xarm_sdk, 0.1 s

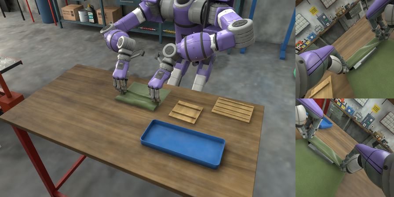R 574 -72 881, 8 2 -100, 96 27 8, 0, tips 15 40 125, 23 50 126, 5 50 126, -13 47 121. L 558 97 880, 9 0 -100, -99 7 -9, 0, tips 14 -40 125, 21 -53 126, 4 -50 126, -12 -47 122. Base. Camera 1262 553 1510, -65 -46 -60, -55 84 -4
right.set_servo_cartesian([573.7, -72.4, 881.1, 175.2, 0.0, 105.6])
right.set_gripper_position(0)
right.move_thumb(14.6, 39.6, 125.2)
right.move_index(22.7, 50.1, 125.6)
right.move_middle(4.7, 49.6, 125.9)
right.move_ring(-12.6, 46.8, 121.2)
left.set_servo_cartesian([557.5, 97.1, 880.0, -175.0, 0.4, -94.0])
left.set_gripper_position(0)
left.move_thumb(14.4, -40.5, 125.4)
left.move_index(20.6, -53.4, 126.5)
left.move_middle(4.2, -50.2, 125.5)
left.move_ring(-12.4, -47.4, 121.8)
base.move(0.0, 0.0, 0.0)

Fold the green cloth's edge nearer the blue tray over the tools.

right.set_servo_cartesian([573.6, -72.5, 881.0, 175.2, 0.0, 105.6])
right.set_gripper_position(2)
right.move_thumb(16.9, 61.4, 115.8)
right.move_index(19.6, 36.2, 119.5)
right.move_middle(4.9, 42.2, 122.1)
right.move_ring(-12.5, 47.5, 122.0)
left.set_servo_cartesian([557.5, 97.0, 880.3, -175.0, 0.4, -94.0])
left.move_thumb(17.0, -63.7, 115.9)
left.move_index(19.6, -38.3, 120.5)
left.move_middle(4.7, -44.3, 122.2)
left.move_ring(-12.3, -48.1, 121.8)
base.move(-0.1, 0.1, 0.0)
